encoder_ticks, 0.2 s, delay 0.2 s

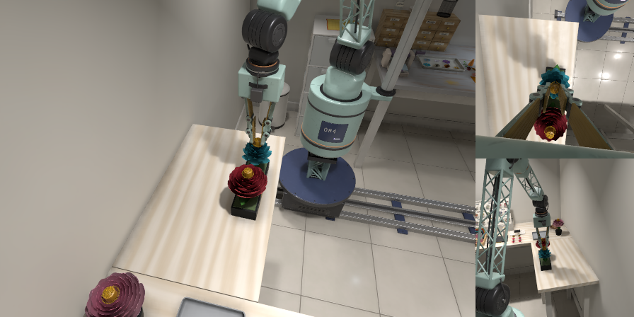R joints 29 22 117 0 42 154, 576 -308 197, 0 0 -100, 6 100 0, 23. Torso joints 22. Base. Camera 1278 -208 788, -69 -17 -70, -23 97 0
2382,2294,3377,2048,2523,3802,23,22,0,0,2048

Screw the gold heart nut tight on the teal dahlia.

2382,2294,3376,2048,2523,3887,14,21,0,0,2048
